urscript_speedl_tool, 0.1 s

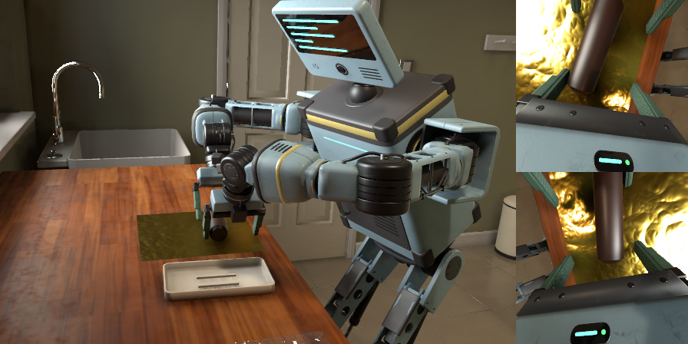R -75 476 1191, 11 90 -42, -96 -1 -27, 110. L -46 477 1085, -11 91 40, 96 0 27, 110. Camera 495, 1 29 96, 100 -4 0

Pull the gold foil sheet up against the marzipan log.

speedl(in_tool([0.000, 0.000, 0.000, 0.00, 0.00, 0.00]), a=5) # right
rq_move(0) # right
speedl(in_tool([-0.007, 0.000, 0.014, 0.00, 0.00, 0.00]), a=5) # left
rq_move(1) # left
